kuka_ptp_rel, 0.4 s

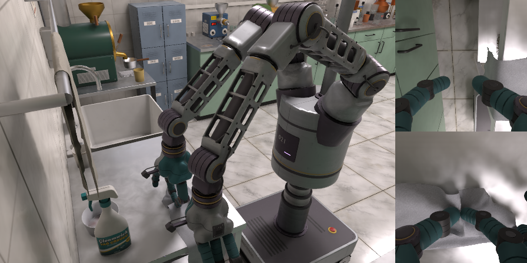R joints -40 74 -38 72 22 50 95, 770 86 897, 0 -4 -100, 8 -100 4, 0, tips 0 -17 232, 37 124 232, 0 10 236, -37 124 232. L joints -8 57 -33 82 8 41 72, 773 359 899, 1 4 -100, -3 -100 -4, 40, tips 0 35 232, 37 -164 206, 0 -33 234, -37 -164 206. Torso joints 177. Camera 1034 856 1695, -36 -78 -52, -91 42 0

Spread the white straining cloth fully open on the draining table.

L: PTP_REL {A1 -0.07, A2 -0.29, A3 -0.08, A4 0.13, A5 -0.06, A6 0.14, A7 -0.06}
L: GRIP(40.0)
